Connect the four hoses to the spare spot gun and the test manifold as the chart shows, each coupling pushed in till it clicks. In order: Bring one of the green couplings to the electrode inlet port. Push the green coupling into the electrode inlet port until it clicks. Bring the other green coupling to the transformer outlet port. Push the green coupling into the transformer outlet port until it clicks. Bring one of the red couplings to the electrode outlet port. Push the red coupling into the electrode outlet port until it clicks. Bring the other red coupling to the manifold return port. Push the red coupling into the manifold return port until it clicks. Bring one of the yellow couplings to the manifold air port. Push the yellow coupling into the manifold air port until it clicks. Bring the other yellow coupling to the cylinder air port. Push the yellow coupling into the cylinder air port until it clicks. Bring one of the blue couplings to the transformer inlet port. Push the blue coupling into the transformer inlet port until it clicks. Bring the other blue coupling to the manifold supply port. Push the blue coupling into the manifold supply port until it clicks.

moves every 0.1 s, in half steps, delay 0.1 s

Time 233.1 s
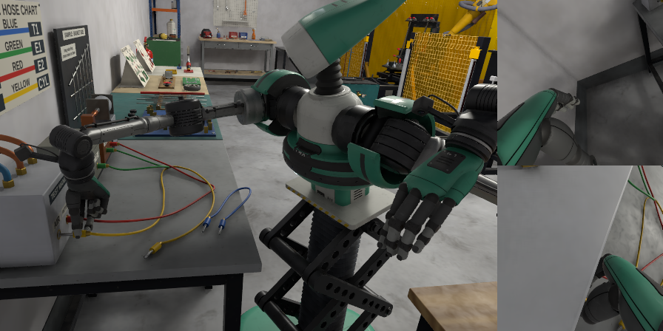C522 R409615426501593462496538592010t513531624i523556626m506558625r490543556l478542551e458563490 L563570367500600500585500552096t515512623i521394624m504394625r487393622l472396602e643578399

R496498498
R494498500
R493498498
R493498498
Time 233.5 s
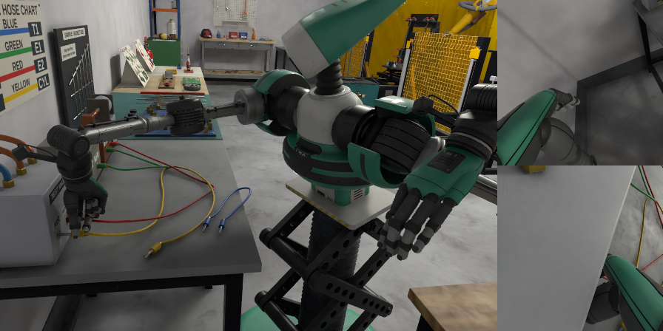C522 R408615426501593462497538592010t514532624i523556626m506558625r490543556l478542551e459563488 L563570367500600500585500552096t515512623i521394624m504394625r487393622l472396602e643578399

R495498497
R493498498
R494498500
R496498498
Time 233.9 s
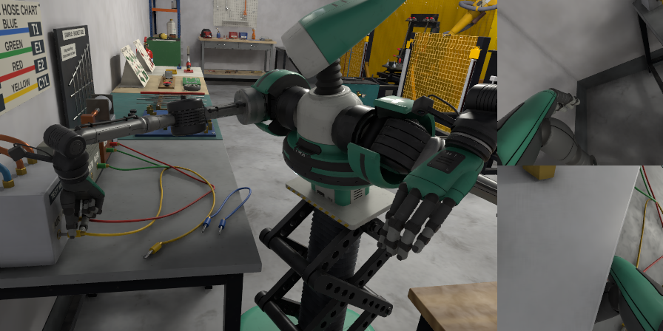C522 R406615426501593462497538592010t514532624i523556626m506558625r490543556l478542551e460562486 L563570367500600500585500552096t515512623i521394624m504394625r487393622l472396602e643578399

hold
hold
R497500500
hold
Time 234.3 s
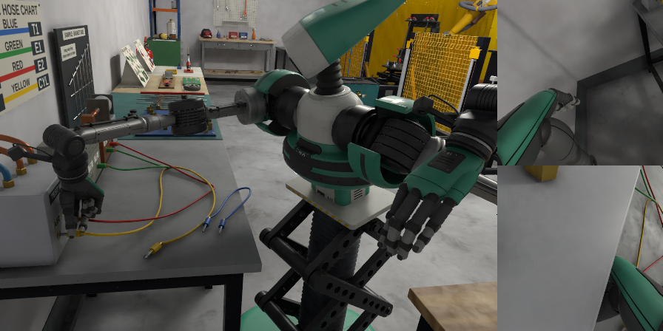C522 R406615426501593462497538593010t514532624i523556626m506558625r490543556l478542551e461561485 L563570367500600500585500552096t515512623i521394624m504394625r487393622l472396602e643578399

R500500500
hold
hold
hold
hold
